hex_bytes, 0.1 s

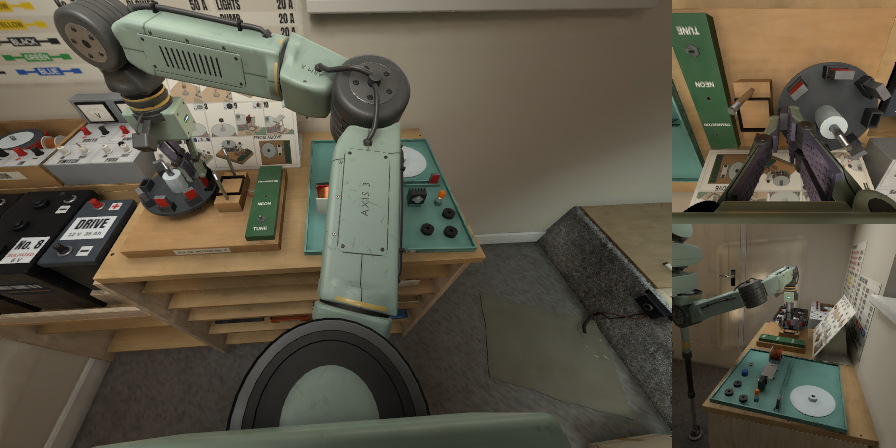R -309 334 418, -1 100 9, -100 0 -5, 9. Base. Head -3 52. Camera 467, 0 78 62, 100 0 0

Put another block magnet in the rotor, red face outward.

7F88007C8800800800FFF800800800800800
